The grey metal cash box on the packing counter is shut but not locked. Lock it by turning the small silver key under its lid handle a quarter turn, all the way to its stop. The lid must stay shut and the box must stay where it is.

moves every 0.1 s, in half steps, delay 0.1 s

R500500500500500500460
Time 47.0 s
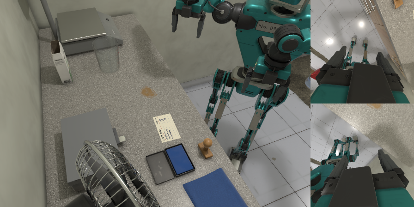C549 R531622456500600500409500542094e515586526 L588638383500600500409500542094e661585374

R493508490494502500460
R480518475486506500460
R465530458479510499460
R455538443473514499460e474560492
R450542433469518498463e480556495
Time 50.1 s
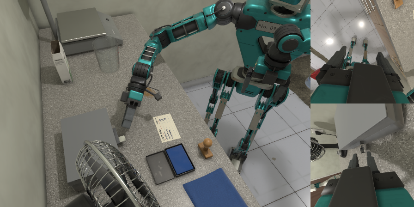C549 R471667371473557422476574562028e505646484 L588638383500600500409500542094e661585374

R491518480
R489522473
R489522471500502500500
R491520475
R492518479
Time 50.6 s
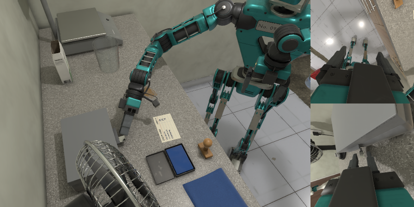C549 R468672365473557422477574563028e507648478 L588638383500600500409500542094e661585374

R495512485
R495506490
hold
R499502499
hold
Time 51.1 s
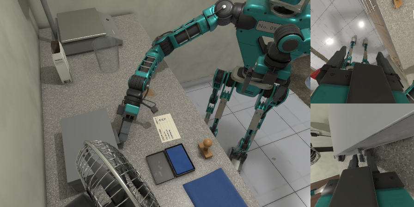C549 R467675362472557422477574563028e508649473 L588638383500600500409500542094e661585374

R500500500
R500500500500500500472
hold
hold
hold
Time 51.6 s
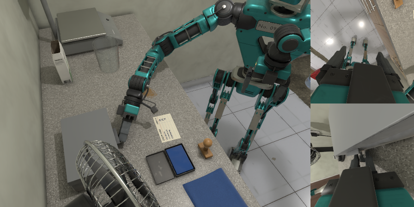C549 R467675361473556422477575562018e508649473 L588638383500600500409500542094e661585374

R500502503
hold
R500502503503500500500
R499502504509500503500
R499502504517500505500
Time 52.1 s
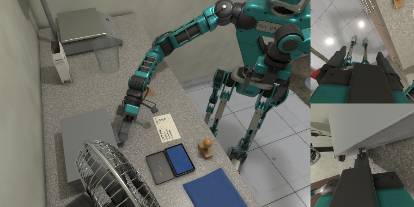C549 R467675361472557422477574563003e508649473 L588638383500600500409500542094e661585374

R500502503526500508500
R500502503530500512500
R500500500531500510500
R500498500531500510500
R500498500531500510500
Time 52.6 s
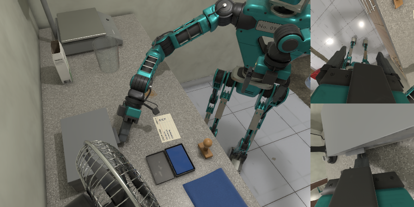C549 R467675362466572440470552580003e508643463 L588638383500600500409500542094e661585374

R500496500531500510500
R500496500530500512500
R500496500529500511500
R500496500529500511500
R500496500531500510500
